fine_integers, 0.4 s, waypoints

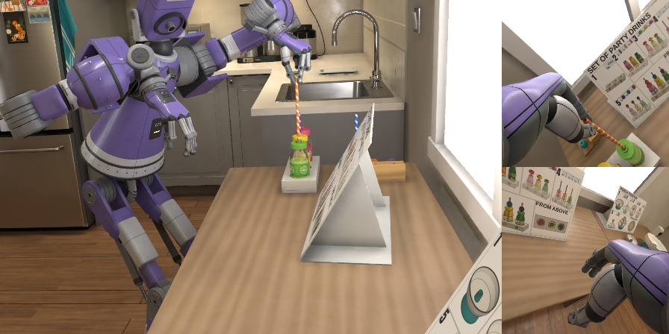R 405 -289 227, -1 0 -100, 97 -24 -1, 67, tips 15 6 125, 24 88 126, 7 88 125, -10 40 66. L 475 144 325, 4 2 -100, -99 -16 -4, 0, tips 16 -34 125, 17 -53 126, 7 -44 67, -10 -41 60. Base. Camera 1312 -1229 548, -57 77 -28, 81 58 -6
40531,-28862,22671,-24648,-19364,58,6655,1515,618,12463,2353,8772,12558,673,8774,12533,-988,4026,6586,47471,14399,32536,-23700,20087,-269,0,1608,-3446,12482,1685,-5256,12596,651,-4441,6733,-979,-4138,5981,0,0,0

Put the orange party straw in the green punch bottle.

40506,-28866,22663,-24655,-19365,61,6771,1548,532,12458,2352,8759,12559,677,8771,12535,-989,4025,6596,47389,14341,31296,-23748,20113,-250,0,1604,-4059,12329,1751,-4770,12479,652,-4441,6743,-981,-4135,5990,-14,16,0
